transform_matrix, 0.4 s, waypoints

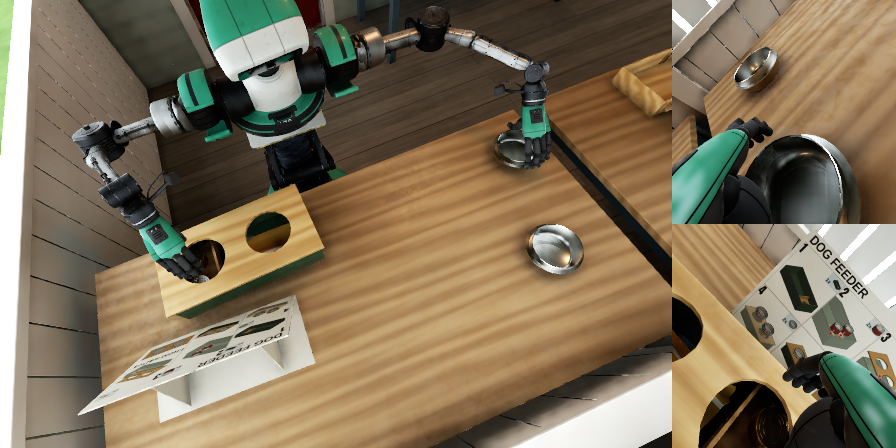R 481 -355 968, 0 0 -100, 96 26 0, 91, tips 15 -6 124, 21 99 125, 4 100 126, -12 100 121, -27 96 106. L 459 654 840, 1 0 -100, -97 23 -1, 96, tips 15 35 107, 21 -129 108, 4 -130 109, -13 -130 105, -31 -125 84. Base. Camera 914 -32 1733, -43 6 -90, 34 93 -10
right matrix: -0.263 0.965 -0.001 0.481 0.965 0.263 -0.003 -0.355 -0.002 -0.002 -1.000 0.968; gripper: 0.091; thumb: 0.015 -0.006 0.124; index: 0.021 0.099 0.125; middle: 0.004 0.100 0.126; ring: -0.012 0.100 0.121; little: -0.027 0.096 0.106
left matrix: -0.231 -0.973 0.012 0.459 -0.973 0.230 -0.003 0.654 0.000 -0.012 -1.000 0.840; gripper: 0.096; thumb: 0.015 0.035 0.107; index: 0.021 -0.129 0.108; middle: 0.004 -0.130 0.109; ring: -0.013 -0.130 0.105; little: -0.031 -0.125 0.084
base: 0.000 0.000 0.000

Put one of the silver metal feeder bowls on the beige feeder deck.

right matrix: -0.263 0.965 -0.001 0.480 0.965 0.263 -0.002 -0.355 -0.002 -0.001 -1.000 0.969; gripper: 0.092; little: -0.027 0.100 0.104
left matrix: -0.230 -0.973 0.014 0.459 -0.973 0.230 -0.002 0.655 -0.001 -0.014 -1.000 0.840; thumb: 0.015 0.031 0.111; index: 0.021 -0.125 0.112; middle: 0.004 -0.125 0.113; ring: -0.013 -0.125 0.110; little: -0.030 -0.121 0.089
base: 0.000 0.000 -0.001
